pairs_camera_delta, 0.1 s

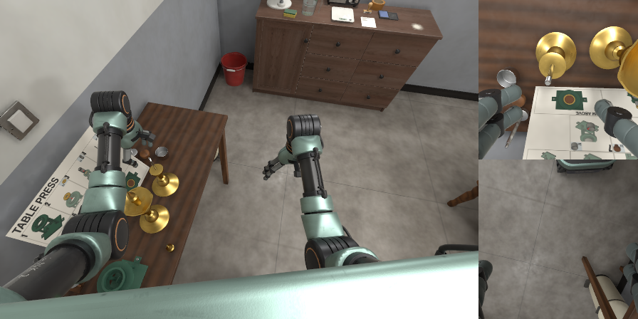R 165 45 772, 0 54 84, -100 8 -5, 126, tips 0 -75 146, 12 74 147, -12 74 147. L -338 -22 764, -7 49 87, -25 83 -49, 71, tips 0 45 145, 12 -44 147, -12 -43 147. Base. Camera 1693, 0 -54 -84

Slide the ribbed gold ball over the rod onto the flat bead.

R: position x=+0 y=+0 z=-1 | L: position x=-37 y=+19 z=-37 rotation rx=-0.1 ry=-4.2 rz=-5.6 grip=-2 thumb thumb_x=+0 thumb_y=-1 thumb_z=+0 index index_x=+0 index_y=+1 index_z=+0 middle middle_x=+0 middle_y=+1 middle_z=+0 | base forward=+0 left=+0 turn_left=+0.0
